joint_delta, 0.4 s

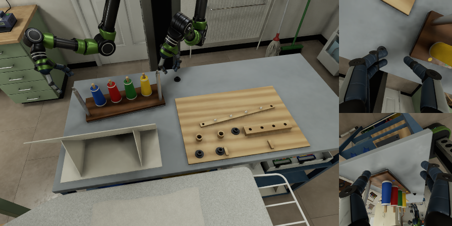R joints 70 21 103 46 -104 159, 346 -602 96, 14 39 -91, -94 33 0, 110, tips 0 -65 146, 12 62 147, -12 63 147. L joints -35 10 126 23 -101 150, 414 -56 115, 5 1 -100, 25 -97 0, 35, tips 0 27 146, 12 -25 147, -12 -25 147. Torso joints 597. Base. Camera 1207 -209 813, -59 10 -80, 21 98 -4

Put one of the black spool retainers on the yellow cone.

R500500500500500500501t500500500i500500500m500500500 L543399529537538458501t500500500i500499500m500499500 B500500500
